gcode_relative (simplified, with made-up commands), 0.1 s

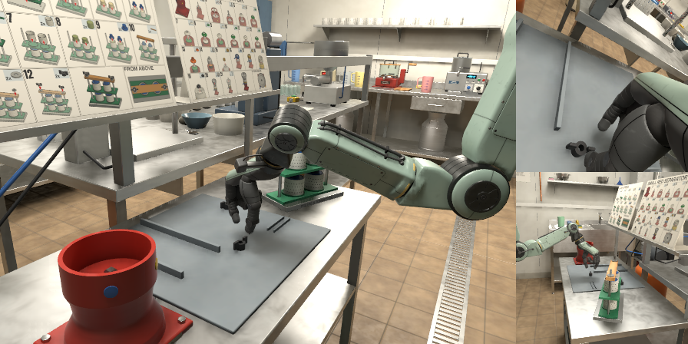R 593 -28 74, 0 0 -100, 71 -71 0, 20, tips 20 29 148, 20 83 149, 8 52 88, -13 48 79. Base. Camera 424 715 442, 17 -93 -31, -98 -19 4

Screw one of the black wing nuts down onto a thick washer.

G91 G1 X0.2 Y1.7 Z-4.9 A0.0 B0.0 C0.0 S17.0
M100 (thumb) 0.0 3.2 0.3
M100 (index) 0.0 -2.9 0.2
M100 (middle) 0.1 0.0 -1.9
M100 (ring) 0.1 0.0 -1.8
